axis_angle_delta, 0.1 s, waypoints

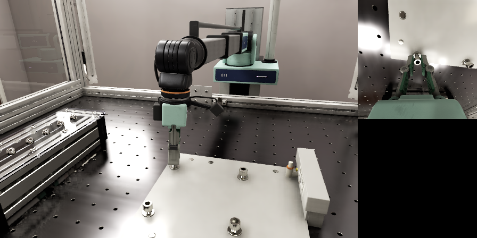R 1117 -43 41, 9 -2 -100, 96 25 8, 17. Base. Camera 1622 137 356, -88 -29 -38, -30 95 -3

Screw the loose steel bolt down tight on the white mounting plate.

position: 0.1 0.0 0.0; rotation: 0.10 -0.03 -1.00 64.2; gripper: 1.3
base: 0.0 0.0 0.0
